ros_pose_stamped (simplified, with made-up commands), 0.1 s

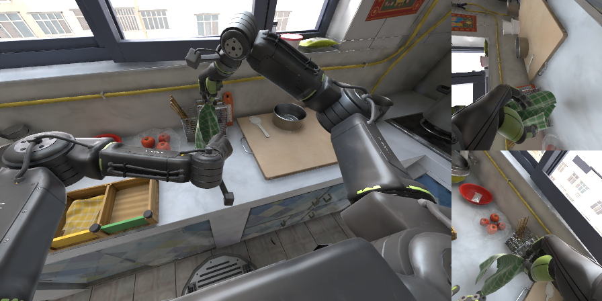R 547 -91 335, 0 0 -100, 92 39 0, 0, tips 19 51 120, 24 59 126, 5 39 117, -10 43 56, -22 42 51. L 449 -64 201, 66 33 -68, -45 89 0, 38, tips 15 -20 125, 24 -73 126, 6 -73 125, -10 -40 66, -22 -39 60. Base. Head -15 48. Camera 99 -22 603, 65 -17 -74, -26 -97 0
right_pose: {position: {x: 0.5467, y: -0.0910, z: 0.3351}, orientation: {x: 0.554, y: 0.833, z: 0.002, w: 0.000}}
right_gripper: {position: 0.0000}
right_thumb: {thumb_x: 0.0194, thumb_y: 0.0510, thumb_z: 0.1202}
right_index: {index_x: 0.0238, index_y: 0.0589, index_z: 0.1264}
right_middle: {middle_x: 0.0050, middle_y: 0.0390, middle_z: 0.1174}
right_ring: {ring_x: -0.0101, ring_y: 0.0433, ring_z: 0.0558}
right_little: {little_x: -0.0220, little_y: 0.0420, little_z: 0.0508}
left_pose: {position: {x: 0.4491, y: -0.0640, z: 0.2010}, orientation: {x: -0.211, y: 0.891, z: 0.094, w: 0.390}}
left_gripper: {position: 0.0382}
left_thumb: {thumb_x: 0.0152, thumb_y: -0.0201, thumb_z: 0.1248}
left_index: {index_x: 0.0236, index_y: -0.0732, index_z: 0.1256}
left_middle: {middle_x: 0.0061, middle_y: -0.0732, middle_z: 0.1254}
left_ring: {ring_x: -0.0099, ring_y: -0.0404, ring_z: 0.0664}
left_little: {little_x: -0.0217, little_y: -0.0389, little_z: 0.0599}
base: {forward: 0.0000, left: 0.0000, turn_left: 0.000}
head: {pan: -0.262, tilt: 0.837}

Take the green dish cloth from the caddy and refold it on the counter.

right_pose: {position: {x: 0.5472, y: -0.0913, z: 0.3334}, orientation: {x: 0.557, y: 0.830, z: -0.001, w: -0.001}}
right_thumb: {thumb_x: 0.0201, thumb_y: 0.0722, thumb_z: 0.1075}
right_index: {index_x: 0.0200, index_y: 0.0370, index_z: 0.1170}
right_middle: {middle_x: 0.0050, middle_y: 0.0389, middle_z: 0.1170}
right_ring: {ring_x: -0.0102, ring_y: 0.0435, ring_z: 0.0557}
right_little: {little_x: -0.0216, little_y: 0.0420, little_z: 0.0508}
left_pose: {position: {x: 0.4515, y: -0.0641, z: 0.1991}, orientation: {x: -0.213, y: 0.889, z: 0.095, w: 0.395}}
left_thumb: {thumb_x: 0.0154, thumb_y: -0.0207, thumb_z: 0.1244}
left_index: {index_x: 0.0234, index_y: -0.0728, index_z: 0.1251}
left_middle: {middle_x: 0.0061, middle_y: -0.0727, middle_z: 0.1249}
left_ring: {ring_x: -0.0099, ring_y: -0.0404, ring_z: 0.0665}
left_little: {little_x: -0.0212, little_y: -0.0387, little_z: 0.0593}
base: {forward: -0.0001, left: 0.0002, turn_left: 0.000}
head: {pan: -0.264, tilt: 0.837}
